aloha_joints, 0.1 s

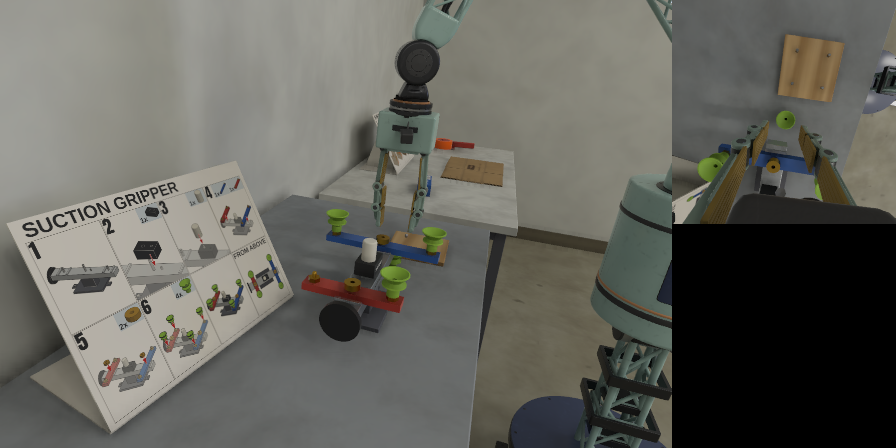R joints 73 40 117 1 22 105, 226 -646 133, 1 0 -100, -2 100 0, 62. Torso joints 240. Base. Camera 1178 -485 500, -88 -28 -38, -33 94 6
[1.279, 0.697, 2.051, 0.011, 0.389, 1.832, 0.35, 0.240, 0.000, 0.000, 0.000]

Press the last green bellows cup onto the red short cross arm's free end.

[1.281, 0.741, 2.065, 0.009, 0.334, 1.858, 0.35, 0.240, 0.000, 0.000, 0.000]
